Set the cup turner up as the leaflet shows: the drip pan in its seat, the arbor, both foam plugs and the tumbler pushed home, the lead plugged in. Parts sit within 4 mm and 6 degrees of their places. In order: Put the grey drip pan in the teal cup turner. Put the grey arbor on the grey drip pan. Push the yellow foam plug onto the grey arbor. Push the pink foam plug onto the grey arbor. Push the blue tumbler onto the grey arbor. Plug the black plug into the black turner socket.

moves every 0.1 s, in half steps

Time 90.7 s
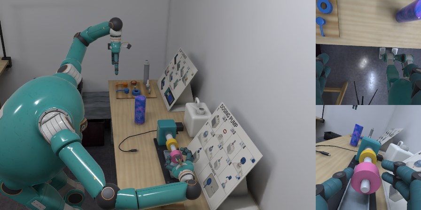C528 R532708537481508598588458520046t500467645i512530646m488531646e469708469 L451667674500600500517500402126t500575645i512426647m488426647e397644712

R480468523492490477500t500494500i500509500m500508500
R468470535489486472500t500484500i500516500m500516500
R458466546488484470500i500514501
R452464553489482468500t500490500m500510500
R450464554488482466500
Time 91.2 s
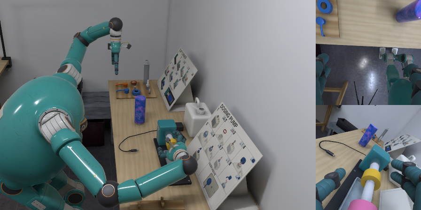C528 R521700548472524593570439537077t500452645i512546647m488547646e470704467 L451667674500600500517500402126t500575645i512426647m488426647e397644712

R453466555489484467500i500502500
R452466558489484467500e517474503
R455468559487484468500
R455468559487482468500
R455470561489482467500
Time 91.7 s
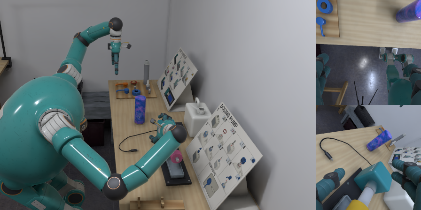C528 R509691564468544584541426554079t500451645i512548647m488548646e475698470 L451667674500600500517500402126t500575645i512426647m488426647e397644712

R456474562489484467500
R456476562489484467500
R458476562489484467500
R461478562489484467500
R463480562487482468500
